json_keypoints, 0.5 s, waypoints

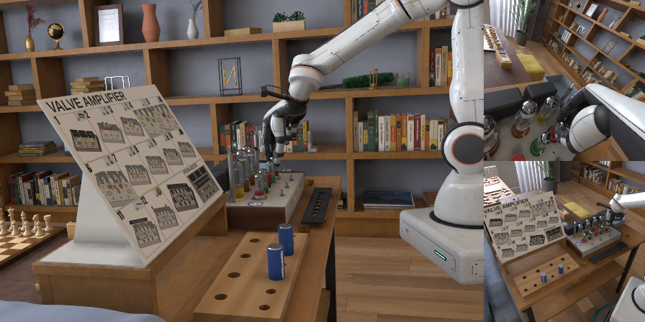R 461 -343 899, 12 -2 -99, 18 -98 4, 12, tips 21 49 176, 34 82 178, 8 83 178, -15 61 80, -31 60 72. Base. Camera 700 1028 1178, -10 -98 -20, -99 12 -6
{"arm": {"points": [447.0, -340.9, 1018.5, 458.2, -327.1, 898.7, 464.2, -359.0, 900.0], "thumb": [20.9, 48.6, 176.1], "index": [33.5, 81.9, 177.8], "middle": [8.4, 82.9, 177.5], "ring": [-14.7, 61.5, 79.7], "little": [-31.2, 59.6, 71.9]}, "base": [0.0, 0.0, 0.000]}

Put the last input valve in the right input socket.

{"arm": {"points": [444.4, -341.4, 1006.4, 457.3, -333.0, 887.0, 461.1, -352.6, 887.7], "thumb": [24.6, 76.8, 165.7], "index": [31.2, 67.6, 172.8], "middle": [8.0, 69.7, 171.7], "ring": [-15.1, 61.9, 79.5], "little": [-30.2, 58.7, 72.2]}, "base": [-0.3, 0.0, 0.000]}
